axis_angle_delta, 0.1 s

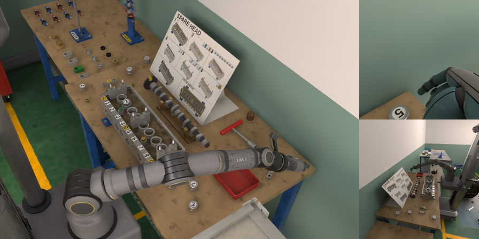R 758 -169 45, 61 35 -71, 50 -87 0, 42, tips 13 2 105, 13 76 106, 6 36 62. Base. Camera -53 -627 1101, 39 58 -72, 84 -55 2

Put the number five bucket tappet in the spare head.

position: 1.3 0.9 -1.6; rotation: 0.71 0.68 0.16 0.1; gripper: 2.7; thumb: 0.0 1.1 0.0; index: 0.0 -0.9 0.0; middle: 0.0 0.0 0.0
base: 0.0 0.0 0.0
